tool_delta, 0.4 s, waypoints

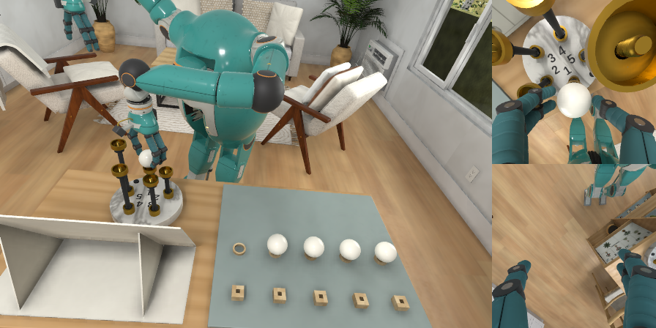R -525 321 1003, 0 100 0, 80 0 -61, 126, tips 0 -75 146, 12 74 147, -12 74 147. L -229 505 642, 0 100 -1, -81 1 58, 54, tips 0 36 145, 12 -35 146, -12 -35 147. Base. Camera 646, 6 62 78, 100 -10 0

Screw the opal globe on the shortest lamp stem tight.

R500500500m500500500 L500500499500500412501t500500500i500500500m500499500
